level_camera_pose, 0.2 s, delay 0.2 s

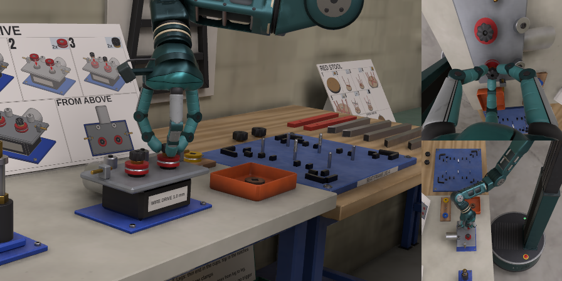R -52 250 1097, 0 100 0, -22 0 97, 20, tips 0 -16 152, 17 10 152, -16 9 152. Camera 356, 1 21 98, 100 -6 0
R487562524500600500478500597020t500500500i500500500m500500500

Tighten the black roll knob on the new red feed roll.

R487562525500600500564500577002t500520488i474485483m527485483
